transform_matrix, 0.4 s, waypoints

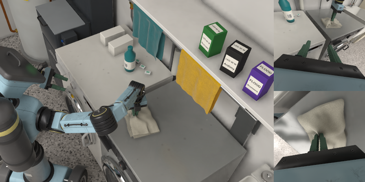R 233 -576 60, 1 0 -100, 47 -88 0, 6. L 270 -170 148, 17 -88 -45, -99 -15 -7, 58. Camera -727 -746 1422, 63 11 -77, 21 -98 3
right matrix: 0.884 0.467 0.006 0.233 0.467 -0.884 -0.002 -0.576 0.004 0.005 -1.000 0.060; gripper: 0.006
left matrix: 0.007 -0.986 0.166 0.270 -0.452 -0.151 -0.879 -0.170 0.892 -0.069 -0.447 0.148; gripper: 0.058

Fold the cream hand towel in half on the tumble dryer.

right matrix: 0.895 0.445 0.003 0.249 0.445 -0.895 -0.001 -0.565 0.003 0.002 -1.000 0.064
left matrix: 0.007 -0.986 0.166 0.270 -0.452 -0.151 -0.879 -0.170 0.892 -0.069 -0.447 0.147
